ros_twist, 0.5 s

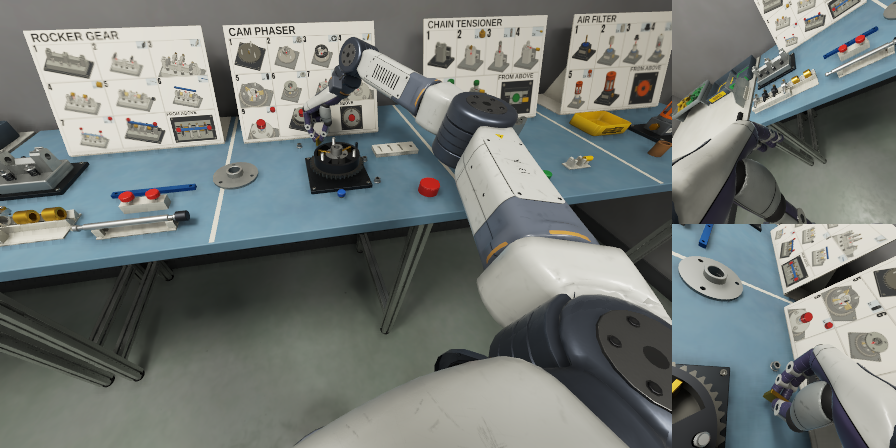R 736 -346 37, 0 0 -100, 78 62 0, 1, tips 15 38 124, 24 54 125, 7 53 125, -10 40 61, -20 39 55. L 400 400 164, 0 0 -100, -100 0 0, 96, tips 15 12 123, 21 -106 124, 4 -106 125, -13 -107 122, -28 -104 102. Base. Head -31 46. Camera 120 -41 387, 60 -35 -72, -51 -86 0

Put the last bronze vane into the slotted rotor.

right_twist: {linear: {x: -0.092, y: 0.016, z: 0.143}, angular: {x: -0.04, y: -0.10, z: 0.44}}
right_gripper: {position: 0.000}
right_thumb: {thumb_x: 0.000, thumb_y: 0.000, thumb_z: 0.000}
right_index: {index_x: 0.000, index_y: 0.000, index_z: 0.000}
right_middle: {middle_x: 0.000, middle_y: 0.000, middle_z: 0.000}
right_ring: {ring_x: 0.000, ring_y: 0.000, ring_z: -0.005}
right_little: {little_x: -0.002, little_y: 0.002, little_z: -0.005}
left_twist: {linear: {x: 0.000, y: 0.000, z: 0.000}, angular: {x: 0.00, y: 0.00, z: 0.00}}
left_gripper: {position: 0.096}
left_thumb: {thumb_x: 0.000, thumb_y: 0.000, thumb_z: 0.000}
left_index: {index_x: 0.000, index_y: 0.000, index_z: 0.000}
left_middle: {middle_x: 0.000, middle_y: 0.000, middle_z: 0.000}
left_ring: {ring_x: 0.000, ring_y: 0.000, ring_z: 0.000}
left_little: {little_x: 0.000, little_y: 0.000, little_z: 0.000}
cmd_vel: {linear: {x: 0.000, y: 0.000}, angular: {z: 0.000}}
head: {pan: 0.00, tilt: 0.00}
